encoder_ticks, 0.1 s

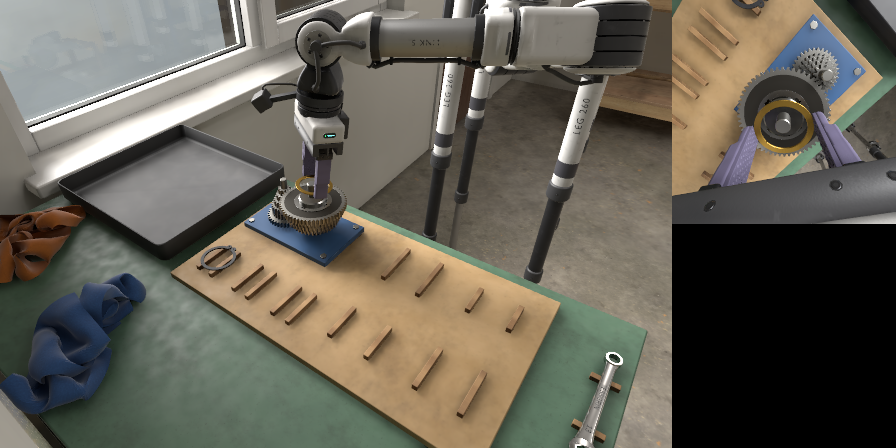R joints -36 109 87 106 74 82 -30, 712 -173 129, 9 -7 -99, -64 -77 0, 61. Torso joints 556. Camera 1232 205 545, -66 -43 -62, -53 85 -3
1641,3289,3040,3249,2893,2979,1706,61,556

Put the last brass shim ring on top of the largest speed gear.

1642,3285,3046,3252,2899,2973,1702,47,556
